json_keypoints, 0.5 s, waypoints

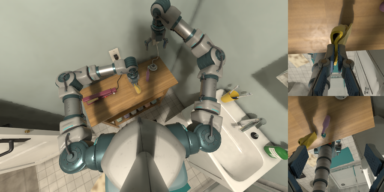R 553 -153 1155, 0 0 -100, 0 -100 0, 96. L 428 8 969, 0 0 -100, 24 -97 0, 5. Base. Head -8 69. Camera 59 -10 1666, 35 -5 -93, -14 -99 0
{"right": {"points": [553.8, -152.5, 1274.7, 553.3, -94.7, 1154.6, 553.2, -210.7, 1154.8]}, "left": {"points": [427.7, 7.5, 1088.6, 430.5, -4.3, 968.6, 424.5, 19.8, 968.6]}, "base": [0.0, 0.0, 0.000], "head": [-0.144, 1.200]}

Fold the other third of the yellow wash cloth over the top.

{"right": {"points": [553.4, -152.1, 1274.9, 552.9, -94.5, 1154.7, 552.9, -210.5, 1155.1]}, "left": {"points": [415.9, 50.1, 1042.2, 418.1, 39.5, 922.3, 413.3, 58.9, 922.2]}}
